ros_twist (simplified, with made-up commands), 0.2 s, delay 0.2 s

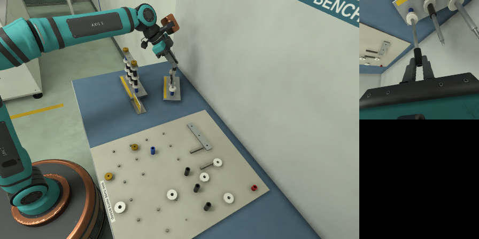R 819 -90 209, 40 -48 -78, 76 64 0, 16. Base. Camera 304 -654 701, 48 45 -75, 76 -64 10

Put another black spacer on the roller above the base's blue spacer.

twist: {linear: {x: 0.000, y: 0.000, z: 0.000}, angular: {x: 0.00, y: 0.00, z: 0.00}}
gripper: {position: 0.000}
cmd_vel: {linear: {x: 0.000, y: 0.000}, angular: {z: 0.00}}
